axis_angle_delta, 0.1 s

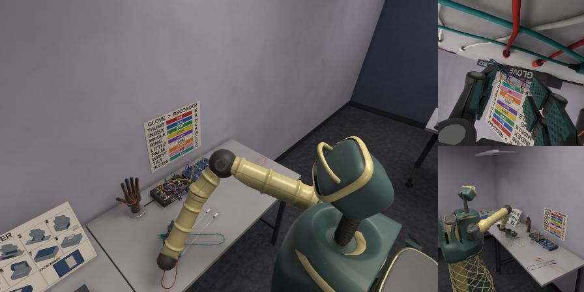R 708 120 59, 64 -70 -30, 74 67 -1, 49. Base. Camera -9 565 1152, 58 -58 -58, -70 -72 3

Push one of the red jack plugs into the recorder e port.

position: 0.1 -1.4 -1.1; rotation: -0.04 0.01 -1.00 1.1; gripper: 4.4
base: 0.0 0.0 0.0
